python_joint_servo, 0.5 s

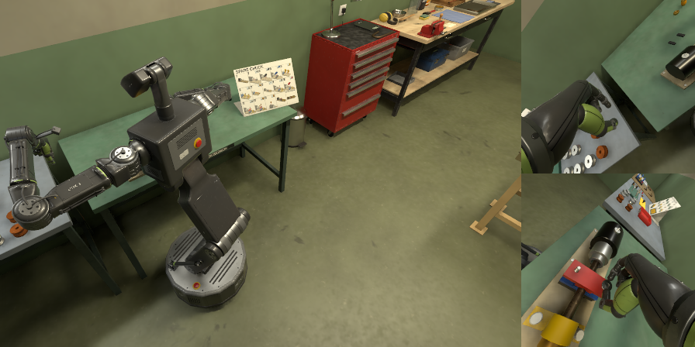R joints 41 67 -54 129 80 -57 -17, 344 -169 944, 1 0 -100, 34 94 0, 9, tips 17 29 107, 18 63 108, 6 45 65, -10 42 58, -21 41 52. L joints 103 85 -79 120 99 -74 7, 398 321 1156, 0 0 -100, -87 49 0, 13, tips 15 -27 124, 15 -67 125, 6 -43 74, -10 -40 66, -21 -39 59. Torso joints 472. Base. Camera -805 651 1980, 37 -60 -71, -85 -52 0
right.servo_j([0.710, 1.166, -0.936, 2.256, 1.389, -0.997, -0.294])
right.gripper.move(0.009)
right.move_thumb(0.017, 0.029, 0.107)
right.move_index(0.018, 0.063, 0.108)
right.move_middle(0.006, 0.045, 0.065)
right.move_ring(-0.010, 0.042, 0.058)
right.move_little(-0.021, 0.041, 0.052)
left.servo_j([1.802, 1.489, -1.372, 2.089, 1.730, -1.286, 0.125])
left.gripper.move(0.013)
left.move_thumb(0.015, -0.027, 0.124)
left.move_index(0.015, -0.067, 0.125)
left.move_middle(0.006, -0.043, 0.074)
left.move_ring(-0.010, -0.040, 0.066)
left.move_little(-0.021, -0.039, 0.059)
torso.move(0.472)
base.move(0.000, 0.000, 0.000)

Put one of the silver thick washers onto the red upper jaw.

right.servo_j([0.694, 1.158, -0.946, 2.238, 1.374, -0.981, -0.309])
right.gripper.move(0.006)
right.move_thumb(0.017, 0.030, 0.106)
right.move_index(0.019, 0.058, 0.106)
right.move_middle(0.006, 0.045, 0.067)
right.move_ring(-0.011, 0.042, 0.058)
right.move_little(-0.021, 0.041, 0.053)
left.servo_j([1.802, 1.488, -1.372, 2.089, 1.730, -1.286, 0.126])
left.move_index(0.015, -0.067, 0.126)
left.move_ring(-0.010, -0.041, 0.065)
